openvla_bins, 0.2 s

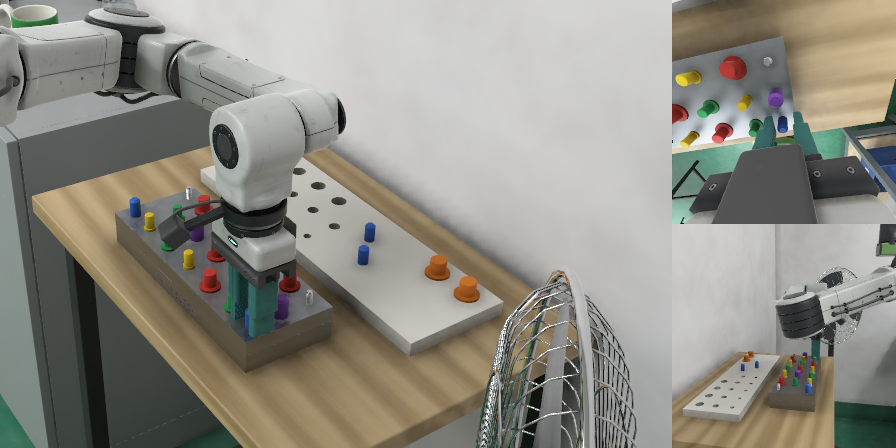R -93 102 1132, -5 84 54, 59 46 -66, 27. Base. Camera 1560, 5 -84 -54

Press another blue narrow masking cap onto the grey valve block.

129 123 125 128 128 128 74 128 128 128
